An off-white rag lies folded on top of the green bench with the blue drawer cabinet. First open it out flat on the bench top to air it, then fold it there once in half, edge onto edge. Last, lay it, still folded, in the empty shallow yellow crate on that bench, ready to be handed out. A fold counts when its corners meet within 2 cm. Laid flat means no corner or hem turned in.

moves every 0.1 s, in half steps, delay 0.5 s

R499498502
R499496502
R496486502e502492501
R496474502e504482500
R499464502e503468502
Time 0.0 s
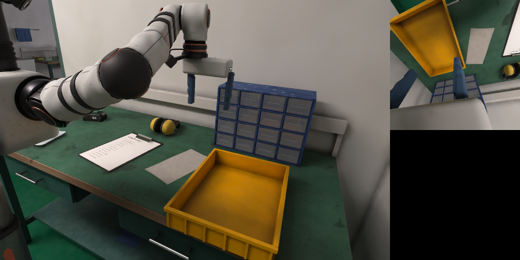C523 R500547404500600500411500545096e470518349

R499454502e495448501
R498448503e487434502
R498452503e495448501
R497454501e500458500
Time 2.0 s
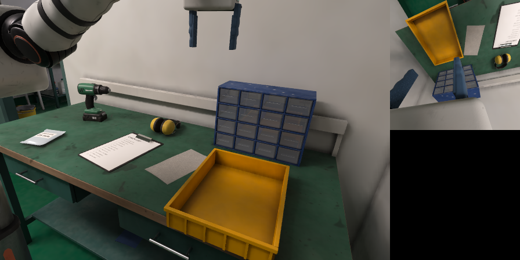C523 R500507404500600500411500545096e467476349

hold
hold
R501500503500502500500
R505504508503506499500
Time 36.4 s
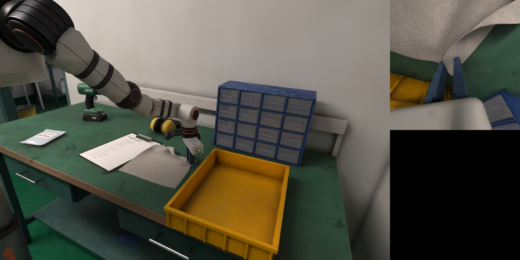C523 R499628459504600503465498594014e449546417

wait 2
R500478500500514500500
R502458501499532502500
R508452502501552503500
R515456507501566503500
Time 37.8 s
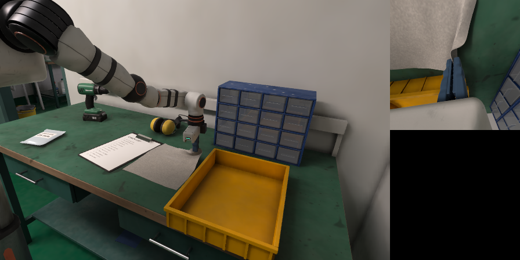C523 R507616462505600503540495592002e453539421

R512520507517506487500
hold
R498500499501500498500
hold
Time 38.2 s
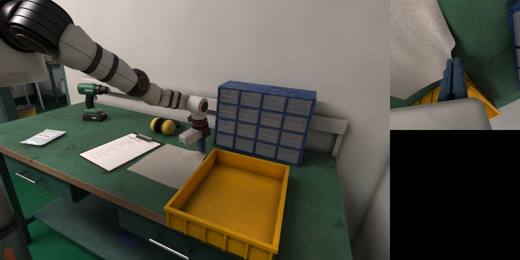C523 R514620466517597517573476564002e454539420

hold
hold
R498498499500500500526
hold
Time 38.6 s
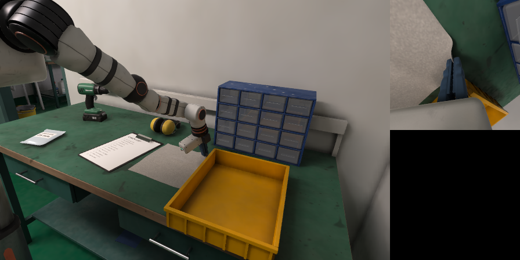C523 R516623467523594524574467559002e454540419

hold
R497498498
R497496498
R496486500498494499500
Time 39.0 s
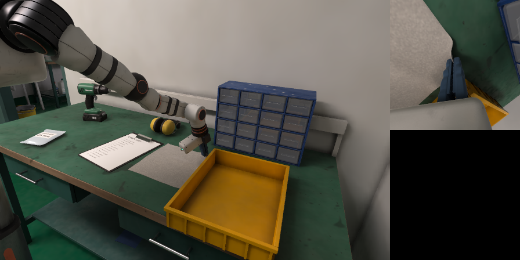C523 R516623467523594523574467559002e454539420

R492472502496486500500
R482466499495480501500
R475468494495478501503
R464472490492472502500
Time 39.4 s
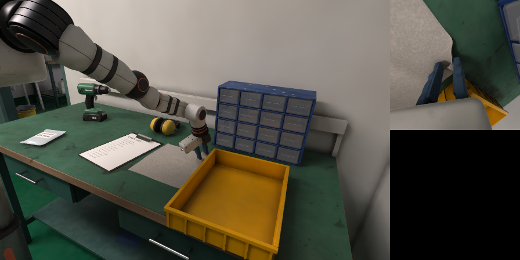C523 R516623467523595523574468559028e454539420

R454478486489466503519
R439484482489460503500
R426488476486456503526
R414494469484450504500
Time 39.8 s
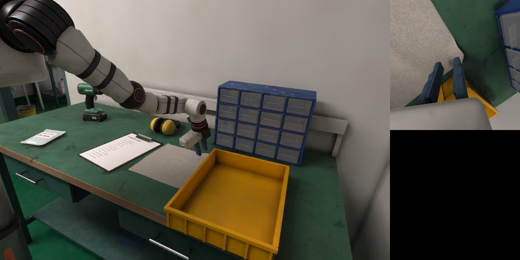C523 R513617467519596522565470570028e451547413

R407500465484444504531
R401508463482442506500
R399514462482444506509
R403524462484446504500
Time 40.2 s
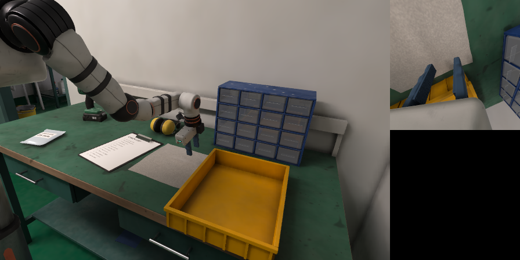C523 R501613463512598518542479588063e446555405

R409534466484450504500
R437526476488468504500
R475510492496488502500
hold
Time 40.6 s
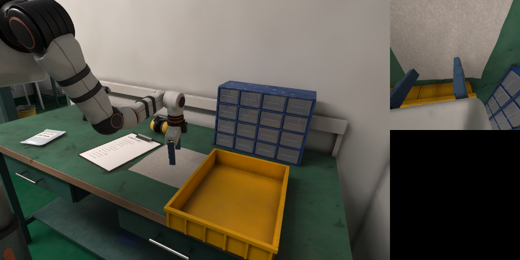C523 R481614454503600508502492600096e435562398

hold
hold
hold
hold
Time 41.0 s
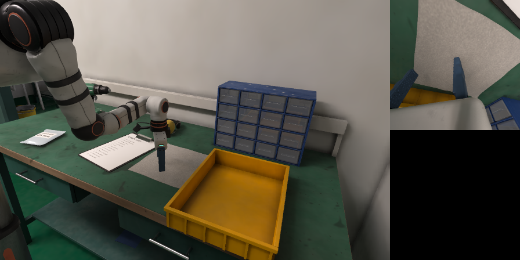C523 R468619449500600501477499597096e425564396

R497500501
R497500501
hold
hold
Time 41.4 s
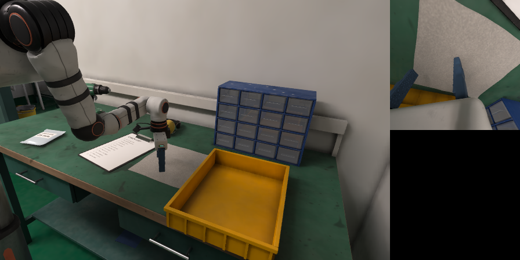C523 R468619449500600501478499597096e425564396

R497522501
R500544500
R500542500
R500528500
R498514499
